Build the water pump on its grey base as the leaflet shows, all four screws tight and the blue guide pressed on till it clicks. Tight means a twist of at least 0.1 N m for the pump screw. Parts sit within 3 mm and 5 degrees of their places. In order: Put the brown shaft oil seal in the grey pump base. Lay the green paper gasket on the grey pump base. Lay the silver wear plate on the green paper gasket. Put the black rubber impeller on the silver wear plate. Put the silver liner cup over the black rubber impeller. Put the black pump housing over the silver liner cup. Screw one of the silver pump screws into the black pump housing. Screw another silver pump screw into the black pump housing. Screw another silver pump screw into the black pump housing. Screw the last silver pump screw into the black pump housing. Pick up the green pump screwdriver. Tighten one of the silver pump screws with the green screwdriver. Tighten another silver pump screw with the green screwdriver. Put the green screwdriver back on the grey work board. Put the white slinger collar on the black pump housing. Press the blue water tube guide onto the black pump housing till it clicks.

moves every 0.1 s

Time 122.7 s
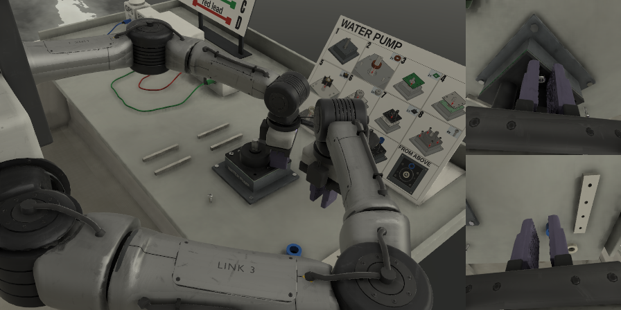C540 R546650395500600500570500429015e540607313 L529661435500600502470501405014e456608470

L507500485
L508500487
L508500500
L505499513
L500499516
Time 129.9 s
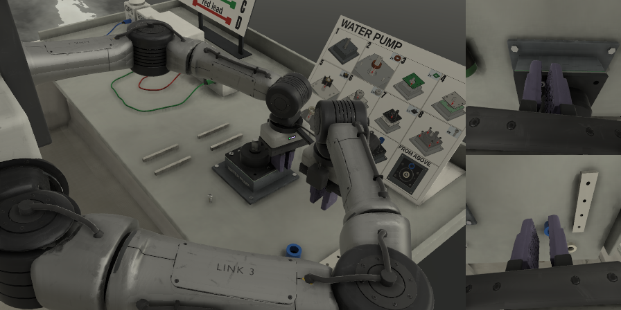C540 R546650394500600499570500428015e540607313 L530661433500600500412500453009e457608469

hold
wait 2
L501500500500500500515
L501500500500500500506
hold
hold
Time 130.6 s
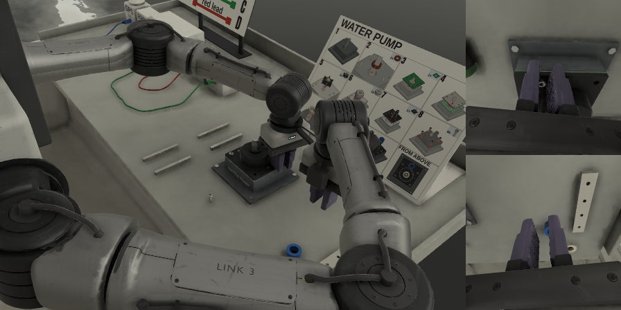C540 R546650394500600499570500428015e540607313 L530661433500600500412500453017e457608469

L500499500
L501487500
L501473499500498500507
L487472492500489500500
L467482483500476500500
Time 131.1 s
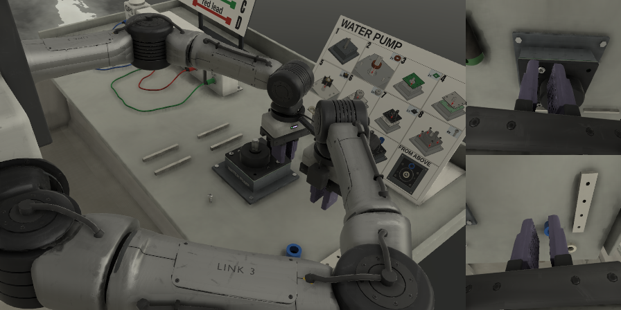C540 R546650394500600500570500428015e540607313 L529653432500600500414500448015e456604470

L450493476500467500500e483495525
L442500472500462500500e482497524
L442510472500461501500e484504520
L445521474499463501500e488512514
L456527480499471501500
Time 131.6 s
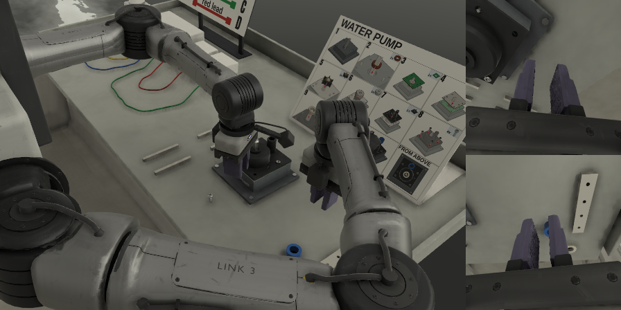C540 R546650394500600499570500428015e540607313 L502655419501600500462501408022e448604481

L471525487499481501500
L486518493500490501500
L494508497
hold
hold
